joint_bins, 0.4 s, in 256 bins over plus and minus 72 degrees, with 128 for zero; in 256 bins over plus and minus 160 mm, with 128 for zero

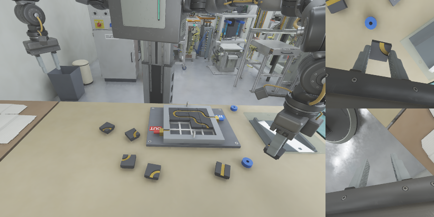R joints 116 51 -125 130 -69 3 -86, 405 -339 994, 0 0 -100, 94 -33 0, 45. L joints 98 52 -117 66 -73 12 -22, 559 544 944, 1 0 -100, -80 60 -1, 38. Torso joints 780. Base. Camera 924 325 1265, -79 -22 -57, -28 96 2

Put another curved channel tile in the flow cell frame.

128 128 128 128 128 128 128 104 134 131 129 176 128 116 219 63 127 128 128 128
